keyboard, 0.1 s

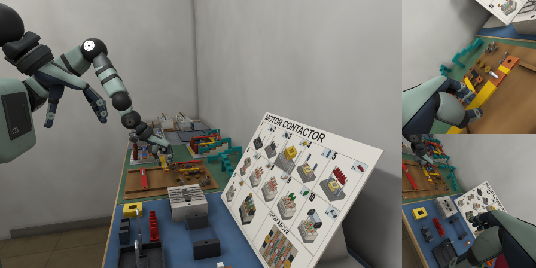R -257 91 543, -1 100 0, 89 0 46, 81, tips 13 -10 103, 18 89 104, 3 90 105, -11 90 102. L -154 339 980, 5 100 2, -98 5 -21, 14, tips 13 -25 104, 19 -52 105, 5 -52 105, -8 -34 51. Base. Camera 394, -1 23 97, 100 4 0

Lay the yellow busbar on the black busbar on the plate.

L> a6 r5 w23 x14
